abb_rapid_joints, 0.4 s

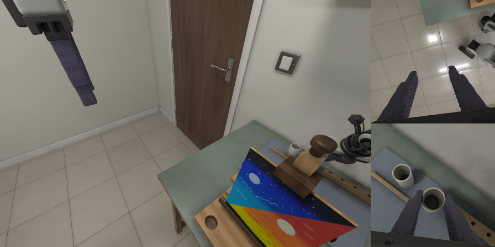R joints 94 46 -123 68 -97 38 42, 670 -407 877, 50 -8 -86, -16 -99 0, 39. L joints 139 56 -105 100 -58 111 1, 380 300 1221, 0 0 -100, -71 -70 0, 57. Torso joints 399. Base. Head 15 40. Camera 152 22 1378, 74 20 -64, 26 -97 0
T_ROB_R: MoveAbsJ [94.0,46.1,-122.7,68.4,-97.3,38.1,42.0], vmax, fine, tool0;
T_ROB_R: g_MoveTo 39.0;
T_ROB_L: MoveAbsJ [139.4,56.4,-105.1,100.3,-58.2,110.8,0.8], vmax, fine, tool0;
T_ROB_L: g_MoveTo 57.2;
Set_torso [399.0];
Set_base [0.0,0.0,0.0];
Set_head [15.0,40.0];

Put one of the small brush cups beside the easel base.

T_ROB_R: MoveAbsJ [98.2,47.9,-121.4,71.1,-96.1,42.7,40.4], vmax, fine, tool0;
T_ROB_R: g_MoveTo 0.4;
T_ROB_L: MoveAbsJ [139.3,56.3,-105.1,100.2,-58.2,110.8,0.8], vmax, fine, tool0;
